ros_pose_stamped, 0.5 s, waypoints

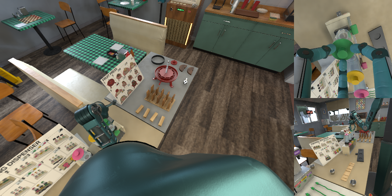R 448 77 297, 2 -1 -100, -96 29 -2, 35, tips 0 -26 152, 23 13 152, -22 13 152. Base. Head -25 55. Camera 95 -30 923, 52 -24 -82, -42 -91 0
pose: {position: {x: 0.4483, y: 0.0772, z: 0.2970}, orientation: {x: -0.595, y: 0.804, z: -0.009, w: 0.008}}
gripper: {position: 0.0348}
thumb: {thumb_x: 0.0000, thumb_y: -0.0259, thumb_z: 0.1522}
index: {index_x: 0.0226, index_y: 0.0131, index_z: 0.1518}
middle: {middle_x: -0.0217, middle_y: 0.0126, middle_z: 0.1520}
base: {forward: 0.0000, left: 0.0000, turn_left: 0.000}
head: {pan: -0.438, tilt: 0.959}

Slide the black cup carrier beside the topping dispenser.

pose: {position: {x: 0.4475, y: 0.0771, z: 0.3252}, orientation: {x: -0.594, y: 0.804, z: -0.010, w: 0.008}}
gripper: {position: 0.0350}
thumb: {thumb_x: 0.0000, thumb_y: -0.0251, thumb_z: 0.1522}
index: {index_x: 0.0224, index_y: 0.0131, index_z: 0.1519}
middle: {middle_x: -0.0217, middle_y: 0.0126, middle_z: 0.1521}
